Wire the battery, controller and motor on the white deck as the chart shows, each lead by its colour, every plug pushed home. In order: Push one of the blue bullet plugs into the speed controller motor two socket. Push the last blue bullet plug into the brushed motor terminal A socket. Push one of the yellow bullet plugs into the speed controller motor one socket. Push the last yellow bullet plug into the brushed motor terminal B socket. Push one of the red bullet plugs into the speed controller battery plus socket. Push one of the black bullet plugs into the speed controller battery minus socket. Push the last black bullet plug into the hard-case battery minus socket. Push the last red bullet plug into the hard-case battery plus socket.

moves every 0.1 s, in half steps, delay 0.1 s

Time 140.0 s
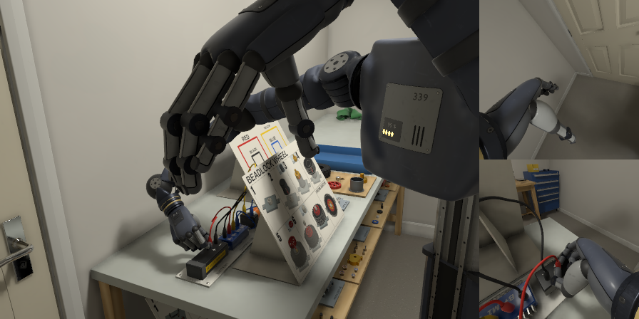C518 R477635486560580504512496401002t519534607i519556608m506545562r490543556l478542551e502556532 L504522326500600500589500545096t515512623i521394624m504394625r487393622l472396602e573534314

R500520500
R500520500
R502520499
hold
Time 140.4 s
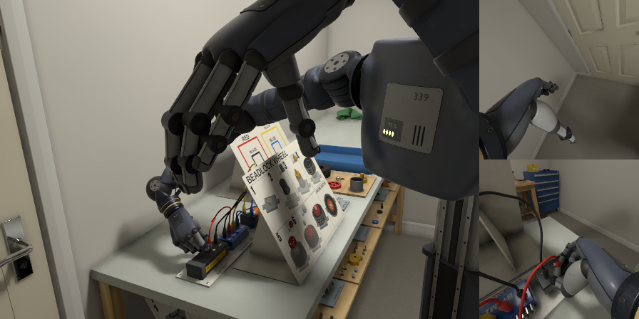C518 R477637486560580504512496401002t520534606i519556607m506545562r490543556l478542551e502557531 L504522326500600500589500545096t515512623i521394624m504394625r487393622l472396602e573534314

hold
hold
R503510501
R503502501
R503496501t500521487i504481487
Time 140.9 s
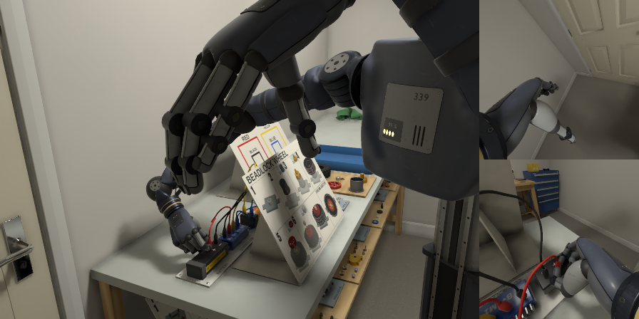C518 R477637486560580504512496401002t520534606i519556607m506545562r490543556l478542551e502557531 L504522326500600500589500545096t515512623i521394624m504394625r487393622l472396602e573534314

R502492499500500500500
R502492499t500520488i503483488
Ri504482487
Rt501521486i504481485
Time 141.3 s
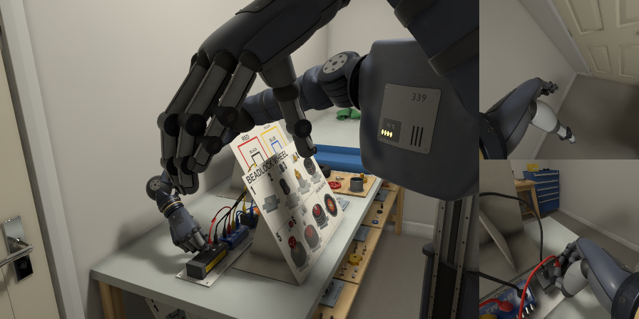C518 R477636486560580504512496401001t519534607i519556608m506545562r490543556l478542551e502556532 L503522326500600500589500545096t515512623i521394624m504394625r487393622l472396602e573534314

hold
Rt501517490i503485489
R502500499t501506497i501494497
R502504499t500499500i500501500
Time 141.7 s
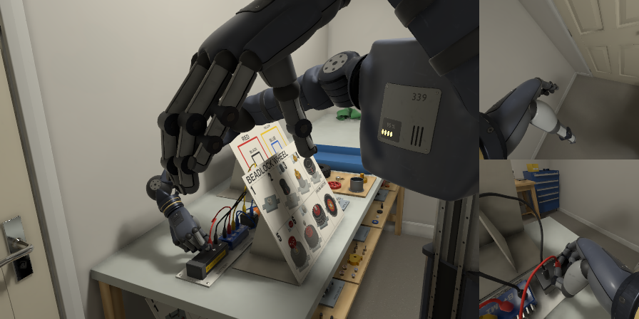C518 R477636486560580504512496401001t519534607i519556609m506545562r490543556l478542551e502556532 L503522326500600500589500545096t515512623i521394624m504394625r487393622l472396602e573534314

R499498498t500498500i500502500
R497488499t500496501i500504500
R493480499t500495501i500504500
R488470499t499493499i499508499m500499505r500498504l500498504
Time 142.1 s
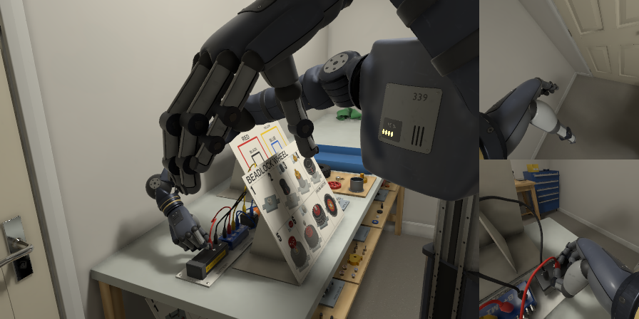C518 R477634486560580504512496401006t519531607i519559609m506545562r490543556l478542551e502556532 L503522326500600500589500545096t515512623i521394624m504394625r487393622l472396602e573534314

R481452498t499497499m500499506r500499504l500499503
R477434498m500501507r500498507l501498506
R475426499m500500506
R475424499t499501500m500500505r500500504l500500503
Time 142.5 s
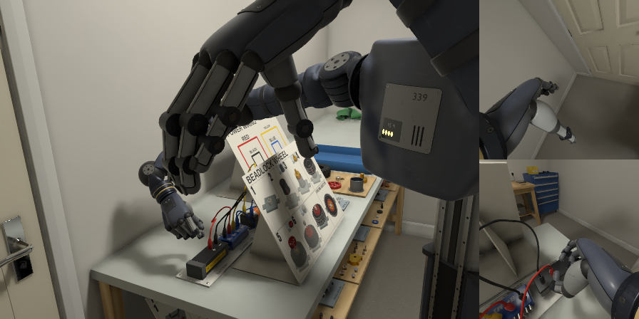C518 R472623486560580504512497401013t518527607i518566608m506545569r490541561l479540556e501552533 L503522326500600500589500545096t515512623i521394624m504394625r487393622l472396602e573534314

R477424498m500499504r500500502l500500502
R479426497r500500502l500500502e493468504
R481430498
R484438499r500500502
